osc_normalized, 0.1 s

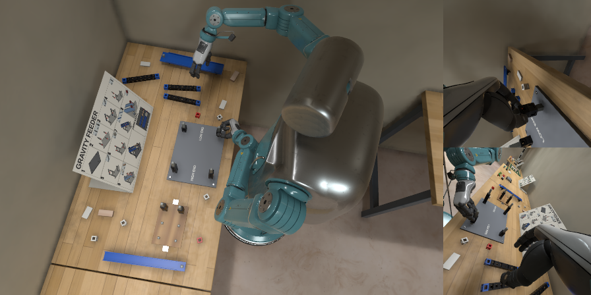R 482 -277 220, 0 0 -100, 22 98 0, 60, tips 15 9 125, 21 84 126, 4 84 125. L 325 -108 68, 69 14 -71, -22 98 -2, 7, tips 15 -31 124, 15 -62 125, 7 -45 63. Base. Camera 170 419 1282, 9 -35 -93, -93 -37 5

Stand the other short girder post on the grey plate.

[0.000, 0.000, 0.000, 0.000, 0.000, 0.000, -0.24, 0.000, 0.000, 0.000, 0.000, 0.000, 0.000, 0.000, 0.000, 0.000, 0.000, 0.003, -0.007, 0.002, -0.007, -0.007, 1.00, 0.000, 0.000, 0.000, 0.000, 0.000, 0.000, 0.000, 0.000, 0.000, 0.000, 0.000, 0.000]
